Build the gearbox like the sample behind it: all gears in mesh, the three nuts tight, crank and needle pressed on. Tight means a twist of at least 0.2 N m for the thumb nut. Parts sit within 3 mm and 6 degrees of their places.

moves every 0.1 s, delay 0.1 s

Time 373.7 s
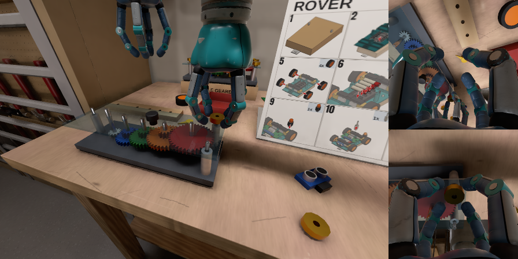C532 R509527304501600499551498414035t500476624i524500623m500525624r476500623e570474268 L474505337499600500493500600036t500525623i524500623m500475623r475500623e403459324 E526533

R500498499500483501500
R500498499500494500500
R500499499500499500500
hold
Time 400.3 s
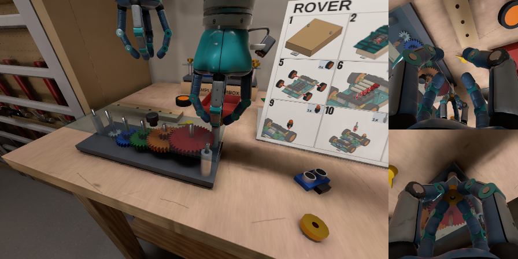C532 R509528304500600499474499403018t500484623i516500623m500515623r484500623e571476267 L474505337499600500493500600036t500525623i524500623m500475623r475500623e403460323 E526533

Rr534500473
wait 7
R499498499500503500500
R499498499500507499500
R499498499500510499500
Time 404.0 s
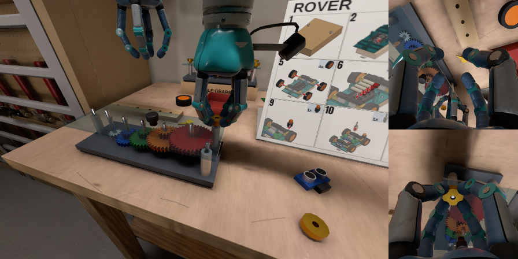C532 R509528304500600499420500440020t500483623i516500623m500516623r483500623e571476268 L474505337499600500493500600036t500525623i524500623m500475623r475500623e403460324 E526533

Rt500497500i502500500m500503500r497500500
R499499499t500496499i503500499m500503499r497500499
R499499499t500492500i509500499m500509499r492500500
Ri508500500
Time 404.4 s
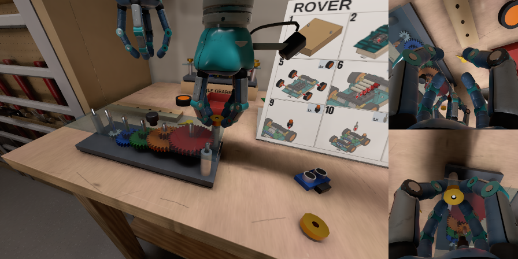C532 R509528305500600499419500441028t500479623i520500623m500520623r480500622e571476268 L474505337499600500493500600036t500525623i524500623m500475623r475500623e403460324 E526533

Rm500506501
hold
Rt500499500
Rr499500500
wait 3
R500497499
R500495499
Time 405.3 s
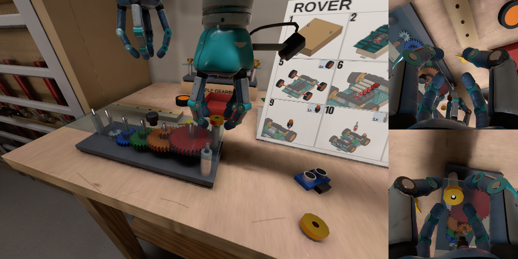C532 R509528304500600499419500441041t500473623i527500623m500528623r473500623e571476268 L474505337499600500493500600036t500525623i524500623m500475623r475500623e403460324 E526533

R500491499
R500489498
R504488496
R510488493500501500500
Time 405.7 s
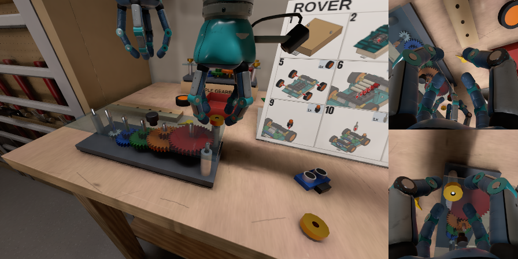C532 R509526304500600499419500441041t500473623i527500623m500528623r473500623e571474268 L474505337499600500493500600036t500525623i524500623m500475623r475500623e403460324 E526533

R517490487500502500500
R523493481500503500500
R527495479500504500500
R529495479500504500500e534498488
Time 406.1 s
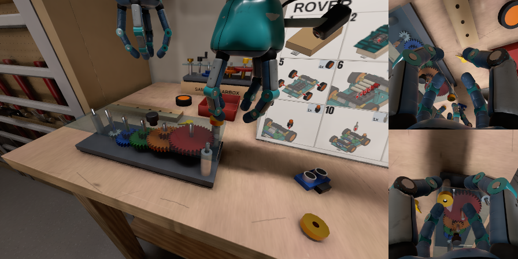C532 R516522299500600499418500443041t500473623i527500623m500528623r473500623e580474266 L474505337500600500493500600036t500525623i524500623m500475623r475500623e403460324 E526533

R529496479500504500500
R529496478500503500500
R528498477500503500500
R527500477500503500500
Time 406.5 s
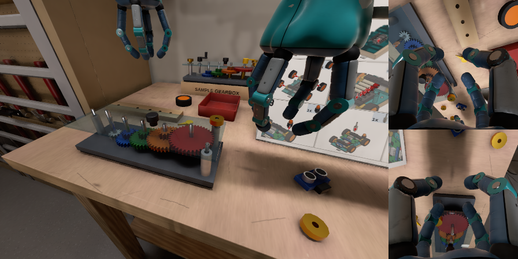C532 R529521290500600500415500448041t500473623i527500623m500528623r473500623e594474260 L474505337500600500493500600036t500525623i524500623m500475623r475500623e403460324 E526533

R525503476
R524506475499501500500
R524506474499502500500
R524505475
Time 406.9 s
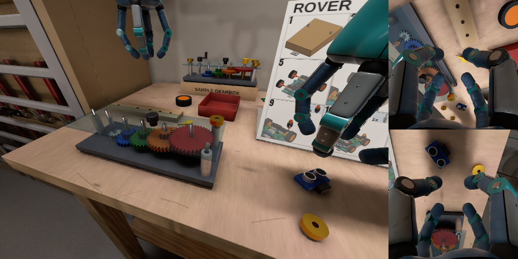C532 R540523280500600500413500451041t500473623i527500623m500528623r473500623e607476251 L474505337499600500493500600036t500525623i524500623m500475623r475500623e403460324 E526533

R525506475500501500500
R525507476500502500500
R524508476
R522508478500501499500
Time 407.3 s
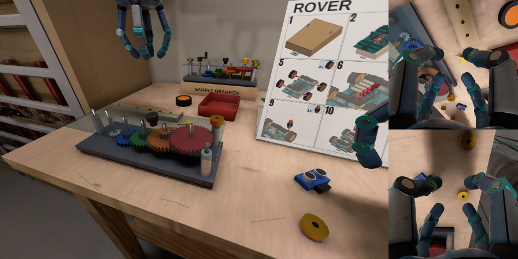C532 R551526269499600500412499453041t500473623i527500623m500528623r473500623e618478240 L474505337499600500493500600036t500525623i524500623m500475623r475500623e403460324 E526533

R517510482
R512512487499501500500
R507513492
R504514496
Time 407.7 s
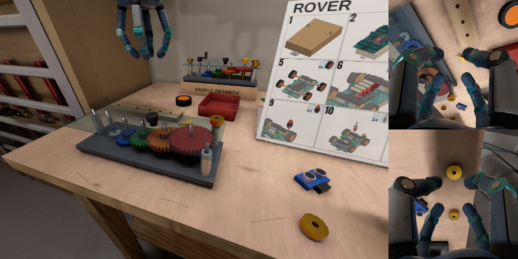C533 R561533261500600500411500454041t500473623i527500623m500528623r473500623e627481231 L476507337499600500492500600036t500525623i524500623m500475623r475500623e405461323 E526533

R502513498
R501510498
R500506499
R500502500
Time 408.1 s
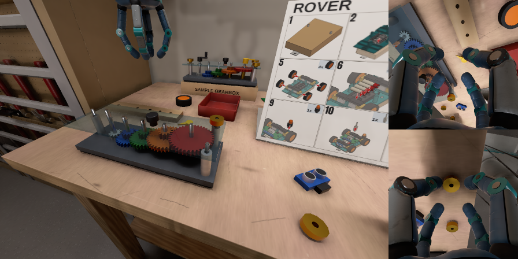C532 R560538260500600499411499455041t500473623i527500623m500528623r473500623e625483228 L474505337499600500493500600036t500525623i524500623m500475623r475500623e403460324 E526533

R500500500
R500499499
hold
hold
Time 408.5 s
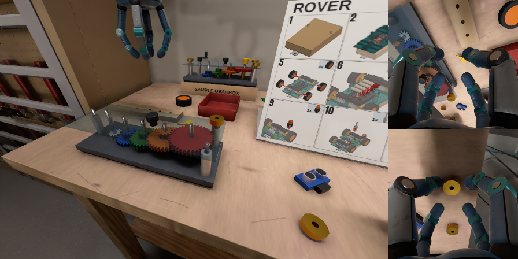C532 R560539260500600499411499455041t500473623i527500623m500528623r473500623e625484228 L474505337499600500493500600036t500525623i524500623m500475623r475500623e403460324 E526533

R500499500500501500500
R500501500500503500500
R499503501500506500500
R499505501501507500500
R500506500501505500500
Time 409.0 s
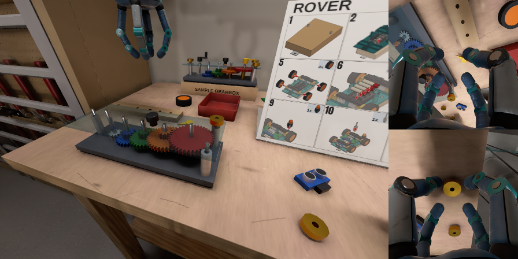C532 R560540261500600499409499459041t500473623i527500623m500528623r473500623e625485228 L474505337499600500493500600036t500525623i524500623m500475623r475500623e403460324 E526533

R500506500500503500500
R500505500
R500505499
R500503499
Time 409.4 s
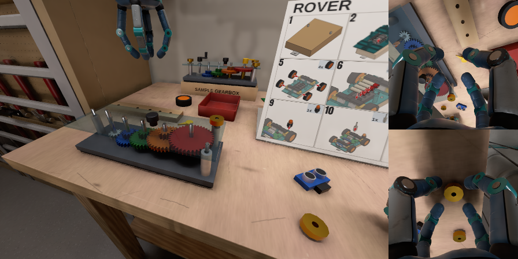C533 R563545261500600500407499464041t500473623i527500623m500528623r473500623e627488228 L476507337499600500492500600036t500525623i524500623m500475623r475500623e405461323 E526533

R500501499
hold
hold
hold
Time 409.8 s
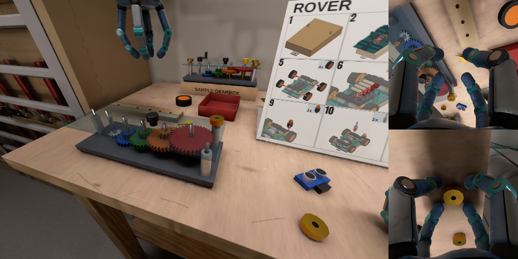C532 R561545261500600500407499464041t500473623i527500623m500528623r473500623e625488227 L474505337499600500493500600036t500525623i524500623m500475623r475500623e403460324 E526533

Rt500505500i495500500m500494500r504500500
hold
Rt500505500i495500500m500494499r504500500
Rt500505500i495500500m500494499r505500500
Rt500505500i495500500m500494500
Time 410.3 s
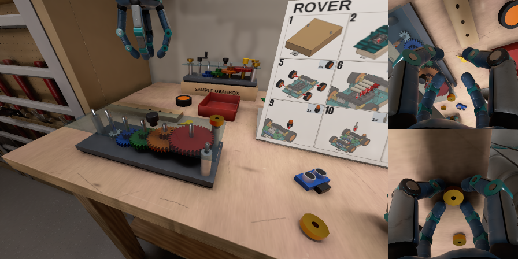C532 R561545261500600500407500464030t500478623i522500623m500522623r477500623e625488227 L474505337499600500493500600036t500525623i524500623m500475623r475500623e403460324 E526533

Rt500505500i495500500r505500500
Rt500505500i495500500m500495500r505500500
Rt500501500i495500500m500499500r505500500
Rt500499500i495500500r503500500
Rt500507497i491500496m500489495r508500496
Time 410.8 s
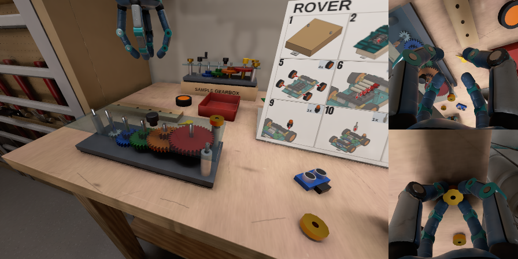C532 R561545261500600500407500464022t500483624i517500624m500518624r482500624e625488227 L474505337499600500493500600036t500525623i524500623m500475623r475500623e403460324 E526533

Rt500514493i483500490m500480490r517500491
Rt500518490i476500484m500474484r524500485
Ri477500485m500475485
Ri478500486
